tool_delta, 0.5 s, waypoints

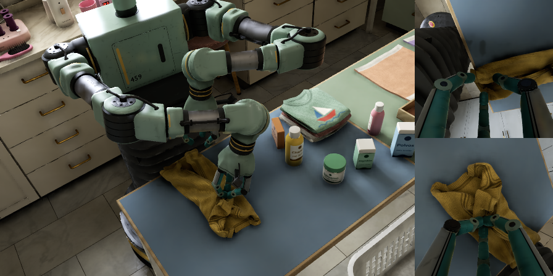R -54 840 648, -31 94 -15, -80 -17 58, 0, tips 0 -8 144, 7 1 143, -9 4 144. L -121 804 820, -14 99 -9, 75 5 -66, 37, tips 0 27 146, 23 -13 147, -23 -13 146. Base. Camera 1704, -9 70 71, 99 12 0

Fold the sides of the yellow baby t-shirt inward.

R517511508504493500509t500515491i480491486m522489485 L500500500500500500501t500500500i500500500m500500500 B500500500
